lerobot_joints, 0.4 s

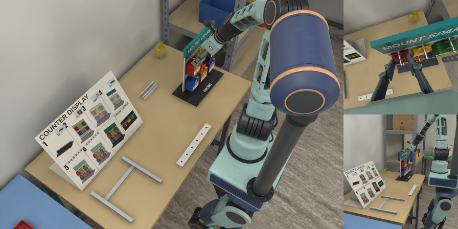R joints 78 12 31 125 34 29 -76, 404 -285 1071, 49 -1 -87, -2 -100 0, 42. Torso joints 416. Base. Camera -75 672 2018, 34 -52 -79, -84 -55 0
{"j1.pos": 78.4, "j2.pos": 11.6, "j3.pos": 30.8, "j4.pos": 125.0, "j5.pos": 33.5, "j6.pos": 28.7, "j7.pos": -75.7, "grip.pos": 30, "t1.pos": 416.2, "forward.pos": 0.0, "left.pos": 0.0, "turn_left.pos": 0.0}

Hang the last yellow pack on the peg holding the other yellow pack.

{"j1.pos": 78.4, "j2.pos": 11.7, "j3.pos": 30.9, "j4.pos": 124.9, "j5.pos": 33.5, "j6.pos": 28.8, "j7.pos": -75.8, "grip.pos": 38, "t1.pos": 416.2, "forward.pos": 0.0, "left.pos": 0.1, "turn_left.pos": 0.0}
